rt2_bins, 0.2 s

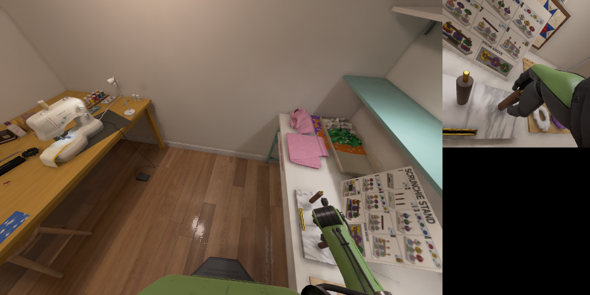R 281 -432 870, 0 -1 -100, -42 -91 1, 39, tips 15 20 125, 24 74 126, 6 73 125, -10 40 66. Base. Head 5 48. Camera 129 6 1582, 67 6 -74, 9 -100 0

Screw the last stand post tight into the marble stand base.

0 128 128 128 128 128 133 152 128 128 128 128 128 128 128 128 128 128 128 128 128 128 128 128 128
